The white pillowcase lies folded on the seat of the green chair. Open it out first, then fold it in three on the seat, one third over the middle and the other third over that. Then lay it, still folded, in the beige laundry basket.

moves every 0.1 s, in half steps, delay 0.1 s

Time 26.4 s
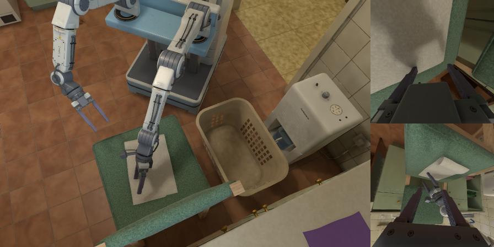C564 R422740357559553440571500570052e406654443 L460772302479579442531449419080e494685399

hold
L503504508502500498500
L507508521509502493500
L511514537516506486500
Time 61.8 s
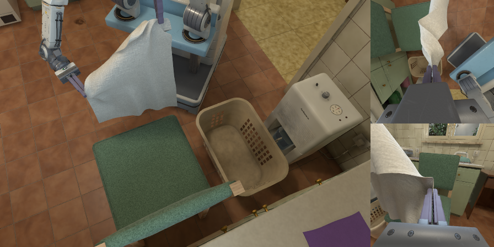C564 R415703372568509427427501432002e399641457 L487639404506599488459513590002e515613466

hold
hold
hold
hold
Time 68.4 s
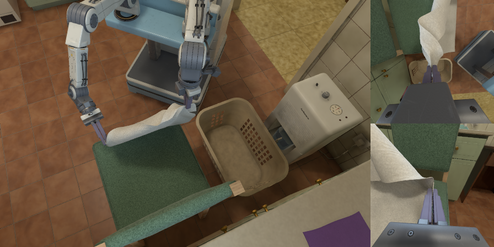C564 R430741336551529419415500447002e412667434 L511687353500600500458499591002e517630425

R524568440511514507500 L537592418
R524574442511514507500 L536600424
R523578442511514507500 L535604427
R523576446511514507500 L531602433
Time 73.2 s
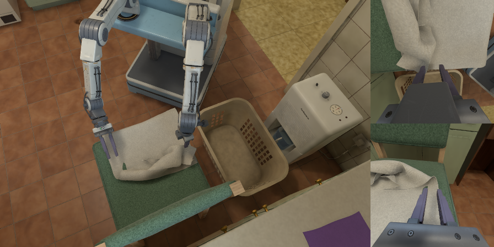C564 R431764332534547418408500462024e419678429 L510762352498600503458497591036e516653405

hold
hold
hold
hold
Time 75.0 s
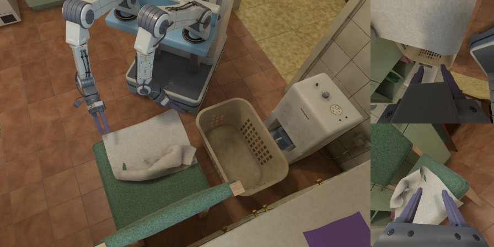C564 R419763360533551421434573519052e408663437 L508769398569572492464543582044e479653419

R471510567530538437500 L469500524432538491500
R472520562527534444500 L455504522434544505500
R477542552522526457500 L439512524440548520500
R482564543516518470500 L428520532448550533500
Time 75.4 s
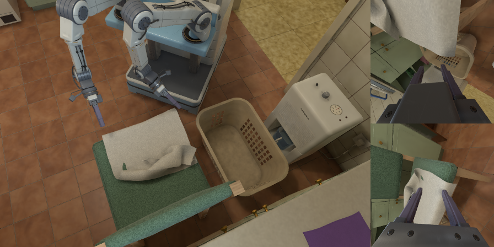C564 R414765370534553422466584542052e403661440 L503769402568558455483572567044e463658430

R486586532 L419530543458550546500
R489596524 L418538551469548553500
R492576515 L437554543481534541500
L463564525491520525500
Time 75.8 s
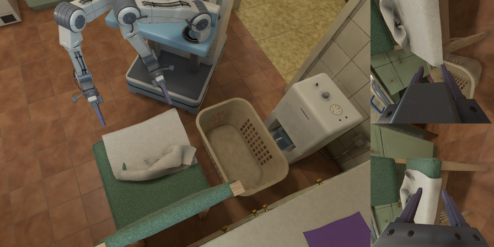C564 R412777375535553423477585548052e398670439 L491773408539556427482582554044e450665446

L485554510498508512500
hold
hold
hold
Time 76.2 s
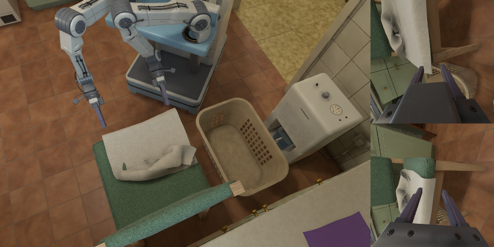C564 R412781376535553423477585548052e396675438 L488781410530557424479582553044e445675451

hold
hold
R509504479500500498528 L512506482500500500536
R516508455 L523510463
R526508436 L533512443
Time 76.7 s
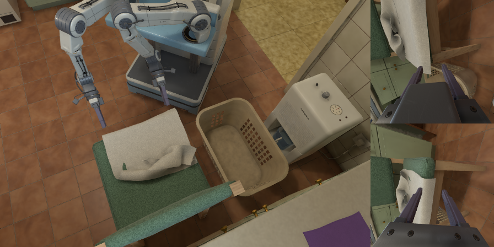C564 R412781375535553423477585548058e396675438 L488781410530557424479582553065e445676450

R531506427 L535508433
R531502431 L533504433
R528498440500502500492 L528498440500500500492
R519486461 L519486461
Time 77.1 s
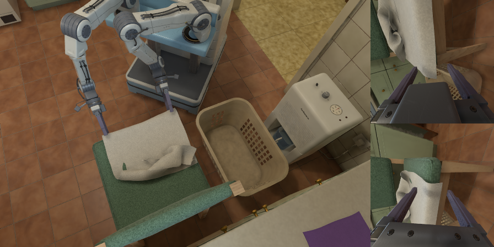C564 R416783365536553423478585548080e402679434 L493783401530557424479582553080e451678436

R508476483500500502468 L508476483500500500468
R500470502 L500470502
R495468511498500500460 L494470513500500500460
R492474515500500500460 L492476517500500500460
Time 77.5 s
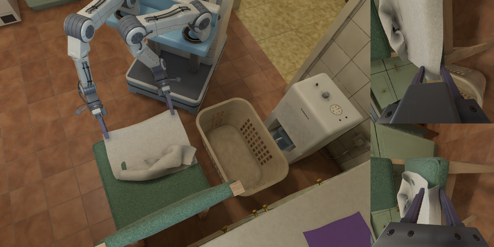C564 R418780361535553423478585548040e405677434 L495780396530558424479582553040e455675430

R494478513 L492480515
R494488515 L496490513
R496490513 L496492513
hold
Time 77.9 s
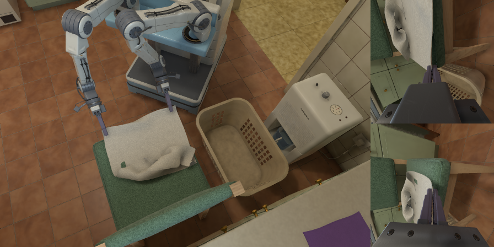C564 R417777363535553423478585548003e404673435 L494777399530558424478582553002e454671434

hold
hold
R498500500
hold
hold
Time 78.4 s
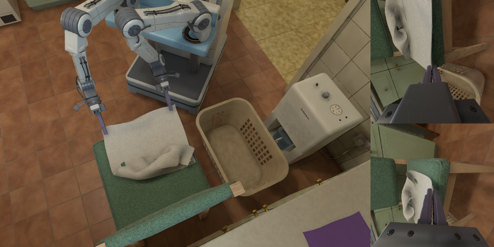C564 R416776364535553423478585548003e403673435 L494776400530558424479582553002e454671435

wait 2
R509478479494500497500 L509480477515498506500
R516458457487500494500 L520460455530496512500
R524440438481500492500 L530440435545494518500
R527434432481500491500 L535432431549494522500
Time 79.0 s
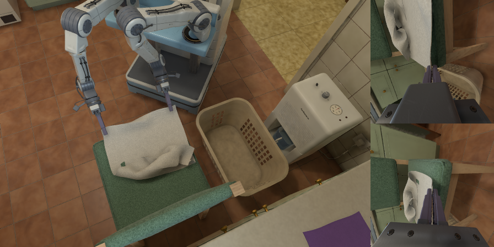C564 R417774362536551422479586547003e404672435 L495775397529562427476578558002e459665431

R527430434481500491500 L535428431551496521500
R524428438481500491500 L534424437549496522500
R520432451485500494500 L525428448541498519500
R513438464487500496500 L517434463532498516500
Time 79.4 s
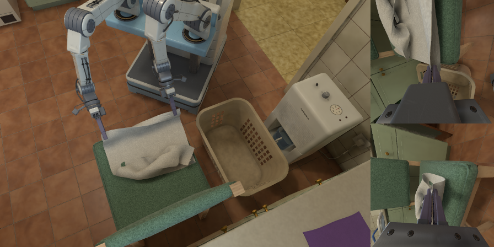C564 R421764352538541417483591538003e408671434 L500764387524582448467558575002e488639425

R511444474492500497500 L511442476526500513500
R507448481494500497500 L507444481522500511500
R506448487 L504444485519500509500
R505446491496500499500 L503442490517500508500
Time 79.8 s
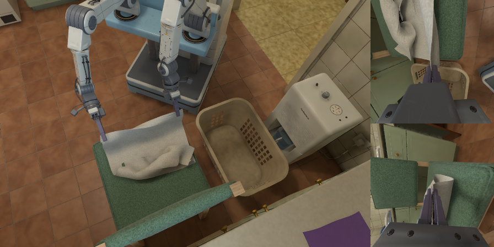C564 R424755347539536415485593532003e410668434 L503755382518591462462542582002e502628431

R503444496 L503442494517502508500
R503442496496502499500 L504438497517502508500
R504430497 L502426500521500509500
R504414499 L501408504524500511500
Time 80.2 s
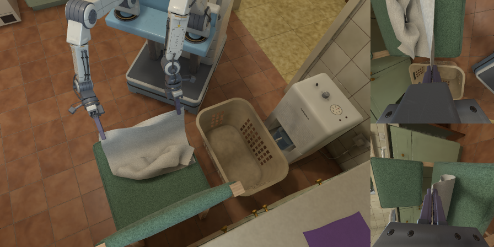C564 R424746345539534415486594531003e411662436 L504745380514594470460533585002e507623436

R504398501498500498500 L499390506528500512500
R506386503 L497376508530502516500
R506378503 L497370508532502516500
R506374503498500500500 L497364508533502518500
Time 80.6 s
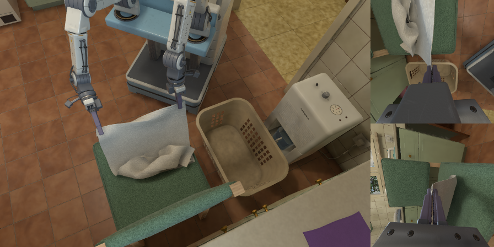C564 R425732345539533414486594530003e413652441 L504730380509598482458520589002e513619444

R505374507498500500500 L497364510530502516500
R503374510496500499500 L498364512528502514500
R498374516 L494366519524502511500
R493376523 L491368525519500508500
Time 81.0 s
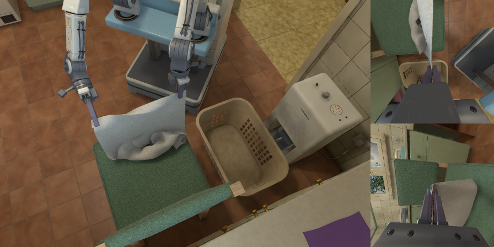C564 R426713346539532414487595529003e416640450 L504709381500600498458502591002e516617449

R488376532498500498500 L488370534513500504500
R483376541 L484372543
R478376547496500499500 L480374549502500500500
R477376552 L477376554498500498500
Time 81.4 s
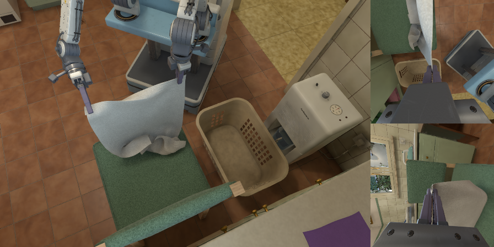C564 R425694350539530413487595528003e418629460 L502689385497600505458494591002e517615453

R475376552496498499500 L477376554
R475376552 L477378556496500499500
R473376552498500498500 L475378556496500499500
R473376554496500499500 L475378556496500499500
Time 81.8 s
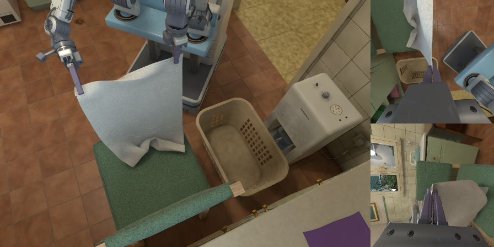C564 R421675358540529413488596526003e420621473 L499670393498600504458496591002e518613462

R473376554 L475376554496500497500
R475376552496500499500 L477376554
R480400543 L482400545498500498500
R488436528 L490436530
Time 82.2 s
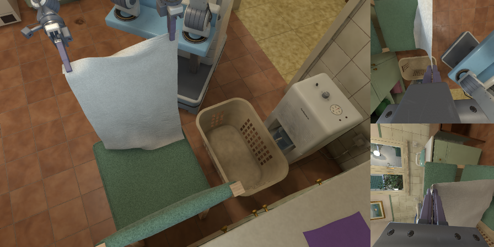C564 R417656366540527412489596524003e423616485 L495651402499600501458499591002e518613466

R494470513
hold
hold
hold
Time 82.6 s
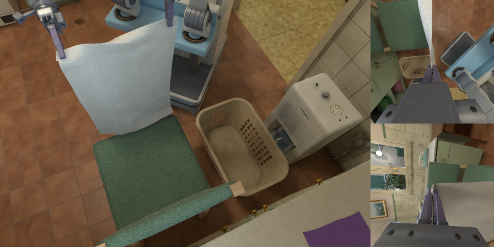C564 R415648370540526412489596524003e424615489 L493643405500600500458500591002e517613466

hold
L500500500
hold
hold
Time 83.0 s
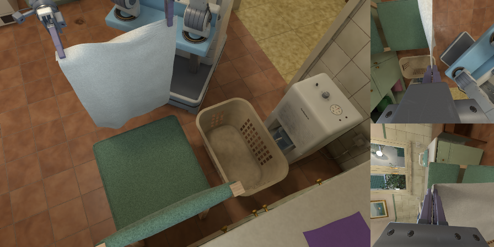C564 R415648370540526412489597524003e424615489 L493643405500600500458500591002e517613466

hold
hold
hold
hold
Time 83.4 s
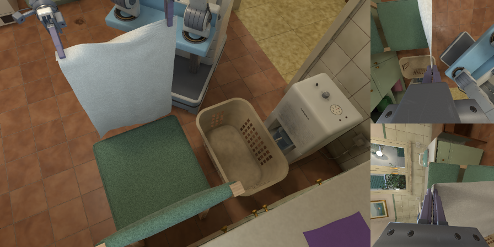C564 R415648370540526412489597524003e424615489 L493643405500600500458500591002e517613466

hold
hold
hold
hold
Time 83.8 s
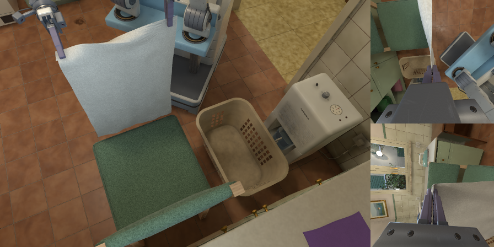C564 R415648370540526412489597524003e424615489 L493643405500600500458500591002e517613466

hold
hold
hold
hold
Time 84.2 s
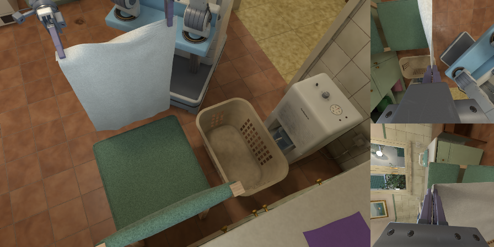C564 R415648370540526412489597524003e424615489 L493643405500600500458500591002e517613466

hold
hold
hold
hold
